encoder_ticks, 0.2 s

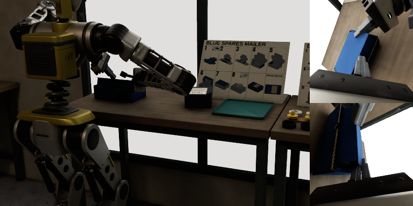R joints 26 52 -60 121 -7 -21 -25, 451 -73 93, 71 65 -26, 29 7 95, 5. L joints 110 22 -123 131 41 -57 43, 388 7 126, 54 -32 -77, -84 -13 -53, 0. Torso joints 379. Base. Camera -1333 -1031 541, 87 41 -27, 42 -91 -3
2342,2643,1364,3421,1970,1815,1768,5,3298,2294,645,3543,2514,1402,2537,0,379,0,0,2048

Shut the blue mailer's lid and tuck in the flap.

2347,2644,1358,3420,1975,1811,1765,0,3354,2331,624,3478,2668,1532,2384,0,379,0,0,2048
